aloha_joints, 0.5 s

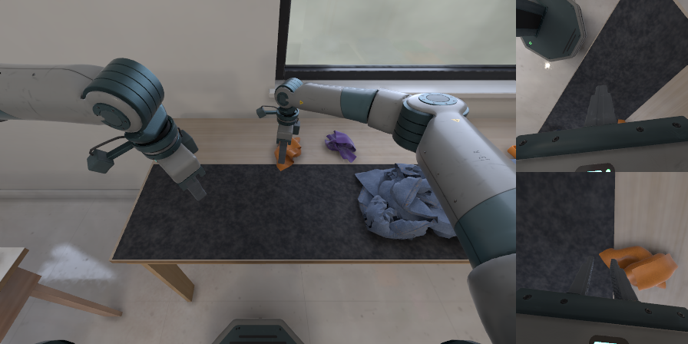R joints 84 18 -96 70 -93 80 -27, 715 -92 78, 0 0 -100, 99 -17 0, 34. L joints 96 42 -83 142 93 -88 54, 417 135 259, 12 -12 -98, 72 69 0, 0. Torso joints 735. Base. Head 0 49. Camera 135 1 657, 66 0 -76, 0 -100 0
[1.672, 0.733, -1.444, 2.471, 1.624, -1.533, 0.939, 0.00, 1.458, 0.308, -1.682, 1.225, -1.628, 1.392, -0.473, 0.27, 0.735, 0.000, 0.000, 0.000, 0.000, 0.851]

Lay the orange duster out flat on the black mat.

[1.672, 0.734, -1.444, 2.471, 1.624, -1.533, 0.939, 0.00, 1.394, 0.287, -1.704, 1.166, -1.684, 1.315, -0.477, 0.27, 0.735, 0.000, 0.000, 0.000, -0.001, 0.851]
